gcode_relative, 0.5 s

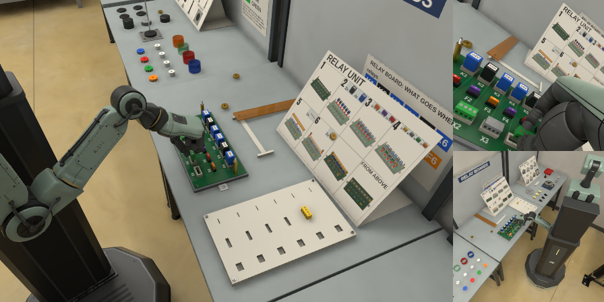R 76 457 62, 2 7 -100, 37 92 8, 0, tips 19 43 148, 23 69 150, 8 54 76, -13 52 68. Base. Camera 718 96 784, -56 43 -71, 61 79 -1

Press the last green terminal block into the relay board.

G91 G1 X-0.4 Y1.5 Z-9.2 A-0.1 B0.6 C0.5 S0.3
M100 (ring) 0.0 -0.1 -1.0
